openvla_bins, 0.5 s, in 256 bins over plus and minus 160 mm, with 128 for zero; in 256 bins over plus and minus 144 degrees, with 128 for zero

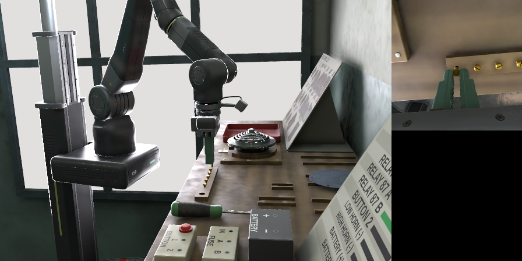R 37 75 1156, 4 97 23, -16 23 -96, 8. Base. Camera 378, -4 -97 -23

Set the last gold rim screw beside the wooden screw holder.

128 131 128 128 128 128 0 128 128 128
